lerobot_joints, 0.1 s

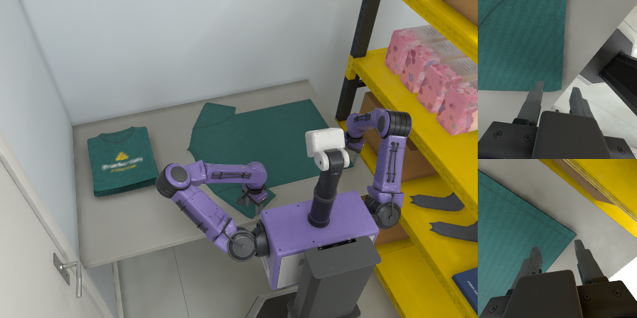R joints 147 15 -9 103 3 -50 48, 492 -362 50, 0 0 -100, -68 -73 0, 54. L joints 131 40 52 135 -52 -74 37, 335 118 55, 0 0 -100, -90 -43 0, 44. Torso joints 650. Base. Camera -579 419 1423, 64 -17 -75, -25 -97 0
{"right_j1.pos": 147.2, "right_j2.pos": 14.5, "right_j3.pos": -9.0, "right_j4.pos": 102.7, "right_j5.pos": 3.0, "right_j6.pos": -49.9, "right_j7.pos": 47.9, "right_grip.pos": 57, "left_j1.pos": 130.6, "left_j2.pos": 39.7, "left_j3.pos": 52.4, "left_j4.pos": 135.4, "left_j5.pos": -52.3, "left_j6.pos": -74.4, "left_j7.pos": 37.4, "left_grip.pos": 47, "t1.pos": 649.7, "forward.pos": 0.0, "left.pos": 0.0, "turn_left.pos": 0.0}

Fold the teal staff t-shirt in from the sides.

{"right_j1.pos": 146.3, "right_j2.pos": 14.6, "right_j3.pos": -8.8, "right_j4.pos": 102.4, "right_j5.pos": 2.8, "right_j6.pos": -49.4, "right_j7.pos": 47.8, "right_grip.pos": 53, "left_j1.pos": 127.3, "left_j2.pos": 40.6, "left_j3.pos": 53.4, "left_j4.pos": 134.0, "left_j5.pos": -54.3, "left_j6.pos": -75.8, "left_j7.pos": 26.1, "left_grip.pos": 47, "t1.pos": 649.4, "forward.pos": 0.0, "left.pos": 0.0, "turn_left.pos": 0.0}
